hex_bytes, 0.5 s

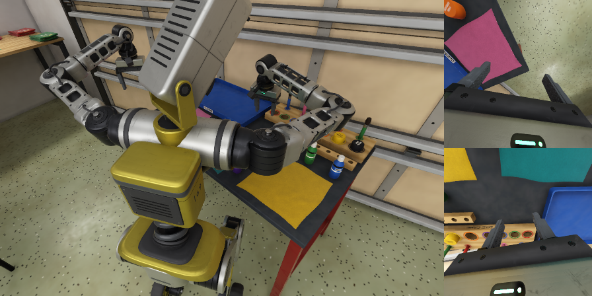R 169 505 811, 10 98 15, -85 0 53, 60. L -386 426 916, 0 100 0, -100 0 -9, 110. Base. Camera 648, -2 66 75, 100 3 0

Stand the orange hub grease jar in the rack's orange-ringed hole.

A54D367E07DA80D70573B800800800800800800000800800800
